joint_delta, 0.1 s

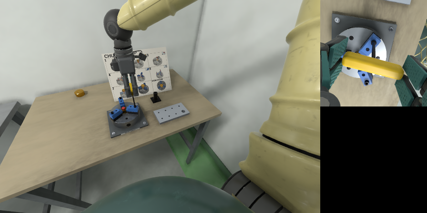R joints 152 26 45 117 -42 -65 -28, 580 -63 221, 0 1 -100, -100 7 0, 79. Torso joints 530. Base. Head -21 44. Camera 127 -30 523, 67 -26 -69, -36 -93 0

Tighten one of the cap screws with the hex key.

R543455444499554535719491 B500500500 E501500
